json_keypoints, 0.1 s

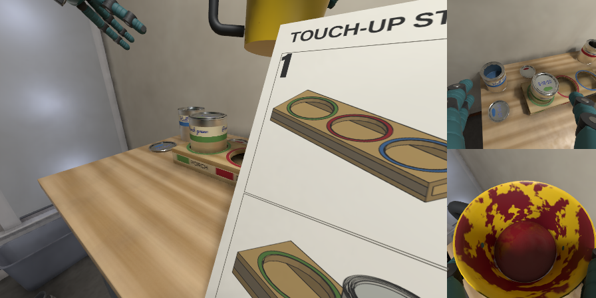R 493 98 345, 53 54 -65, 64 -76 -12, 115, tips 0 -62 147, 12 76 144, -12 65 147. L 477 430 314, 72 -33 -61, -43 -91 0, 126, tips 0 75 145, 12 -74 147, -12 -74 147. Base. Head 28 22. Camera 191 43 214, 82 44 -37, 47 -88 0
{"right": {"points": [429.5, 32.7, 423.8, 450.0, 149.1, 353.2, 535.8, 46.0, 337.3], "thumb": [0.0, -61.5, 146.7], "index": [11.5, 76.5, 144.2], "middle": [-11.5, 64.7, 146.6]}, "left": {"points": [390.7, 470.0, 387.1, 445.6, 363.7, 313.5, 507.7, 495.9, 313.8], "thumb": [0.0, 75.1, 145.5], "index": [11.5, -74.1, 146.5], "middle": [-11.5, -74.1, 146.5]}, "base": [0.0, 0.0, 0.000], "head": [0.490, 0.384]}

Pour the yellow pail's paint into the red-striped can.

{"right": {"points": [428.5, 32.5, 425.2, 453.8, 143.4, 354.0, 530.3, 51.7, 339.8], "thumb": [0.0, -30.6, 146.3], "index": [11.5, 72.3, 146.4], "middle": [-11.5, 29.7, 148.6]}, "left": {"points": [389.9, 469.9, 387.6, 444.8, 363.7, 313.9, 506.9, 495.9, 314.3]}, "base": [13.5, -32.8, 0.025]}
